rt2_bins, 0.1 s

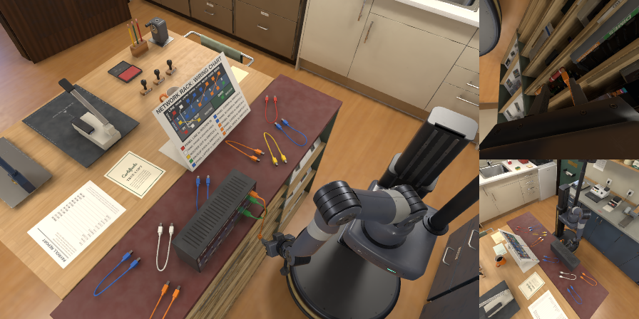R 289 -340 752, -25 -58 -77, 83 -54 13, 40. Base. Camera 767 -166 2005, -48 -32 -82, -56 83 0

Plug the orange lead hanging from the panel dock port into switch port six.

0 131 126 128 124 136 136 161 128 128 128
